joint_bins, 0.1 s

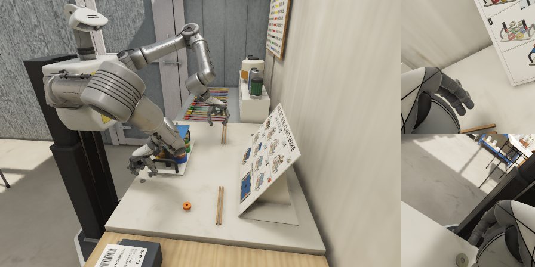R joints 93 58 -125 121 -59 57 57, 312 -210 38, 0 -2 -100, -100 6 -1, 27, tips 15 20 123, 17 79 124, 7 47 80, -11 44 71. L joints 105 49 -106 110 -116 70 -69, 591 129 128, 0 0 -100, -94 -34 0, 50, tips 13 -18 134, 25 -84 135, 7 -83 136, -11 -43 71. Torso joints 701. Base. Camera 650 -870 583, -13 88 -46, 99 13 -2

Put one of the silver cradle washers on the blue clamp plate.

128 128 127 129 128 126 130 60 128 127 128 127 133 129 128 128 130 128 127 129 123 127 126 114 128 124 123 124 128 128 128 128 128 128 128 128 128 128 128 128 129 128 128 128
